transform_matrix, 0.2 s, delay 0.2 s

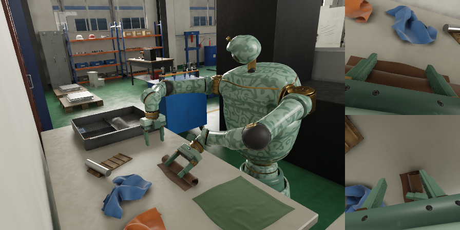R 590 -160 110, 0 0 -100, -100 0 0, 68. L 589 -1 35, 89 -1 -45, -1 -100 0, 100. Base. Camera 1013 736 570, -48 -81 -32, -85 53 -7
right matrix: -0.004 -1.000 0.001 0.590 -1.000 0.004 -0.002 -0.160 0.002 -0.001 -1.000 0.110; gripper: 0.068
left matrix: 0.449 -0.007 0.893 0.589 -0.001 -1.000 -0.008 -0.001 0.894 0.003 -0.449 0.035; gripper: 0.100
base: 0.000 0.000 0.000

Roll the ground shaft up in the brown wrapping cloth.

right matrix: -0.004 -1.000 0.000 0.590 -1.000 0.004 -0.002 -0.160 0.002 0.000 -1.000 0.110
left matrix: 0.455 -0.009 0.891 0.611 -0.001 -1.000 -0.010 -0.001 0.891 0.003 -0.455 0.026
